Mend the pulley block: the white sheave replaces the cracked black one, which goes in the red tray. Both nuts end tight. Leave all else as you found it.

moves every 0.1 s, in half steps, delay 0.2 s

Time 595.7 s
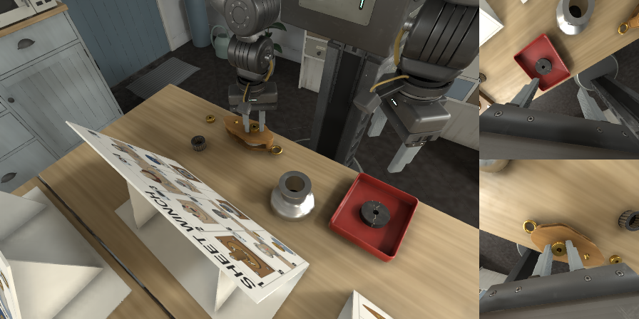C551 R503624376500600500402500520027e466532419 L561595328500600501491499600076e617509311

R500500502500504500500
hold
hold
R500498500500500500515
hold
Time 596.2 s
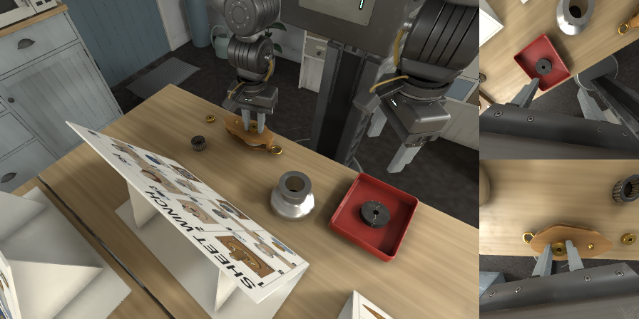C551 R503624376500600500408500539027e466531419 L561595328500600501491499600076e617509311

R500496500
R500496500500492500500
R500498500500456500500e506484499
R500500500500416500500
R500500500500396500500
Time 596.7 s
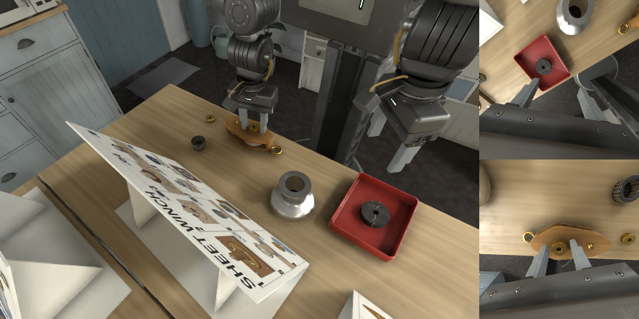C551 R503623376500600500406500534042e467530419 L561595328500600501491499600076e617509311

R500500502500390500500e512474498
R500500502500390500500
R500500500500390500500
R500500500500390500500e514478498
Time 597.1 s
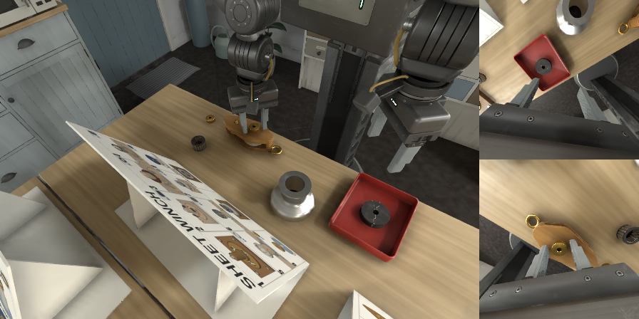C551 R503623376500600500404500471042e468527418 L561595328500600501491499600076e617508311

R498500502500390500500
R498500502500390500500e516472499
R500500500500390500500
R500498500500390500500
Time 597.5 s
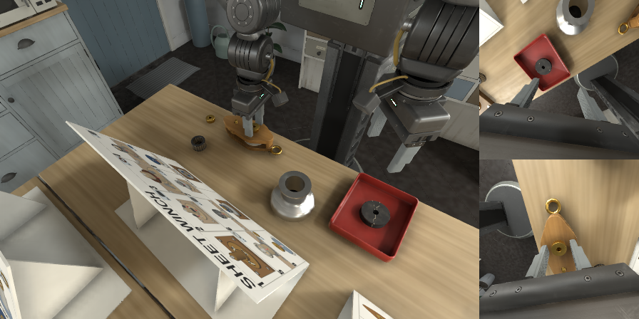C551 R503624376500600500462500407042e472520418 L561595328500600501491499600076e617509311

R500500500500388500500
R500500500500390500500
R500500500500390500500e506490499
R500498500500390500500
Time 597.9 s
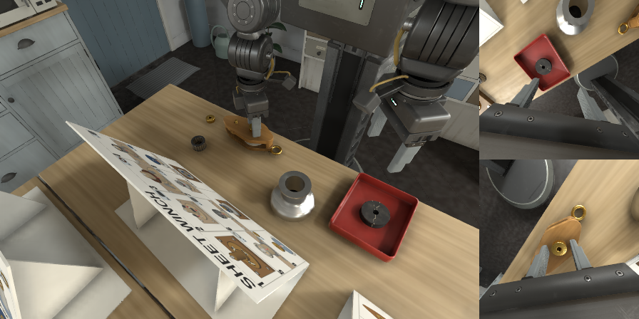C551 R503624376500600500540500408042e475516417 L561595328500600501491499600076e617509311

R500500500500388498500e496500503
R500500502500388500500
R500500502500390500500e494502503
R500500500500392500500
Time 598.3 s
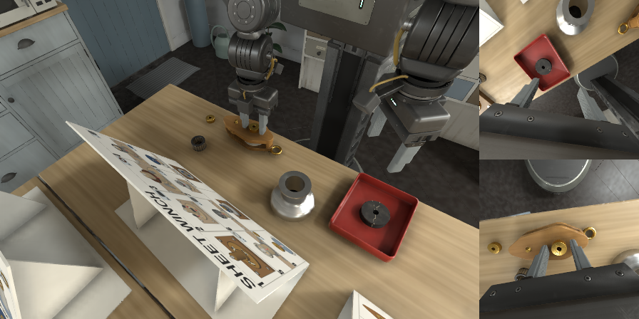C551 R503623376500600500589500455042e476515417 L561595328500600501491499600076e617508311

R500500500500390500500e496502501
R500500500500388500500
R500500500500388500500e496504501
R500500500500388500500e498504500
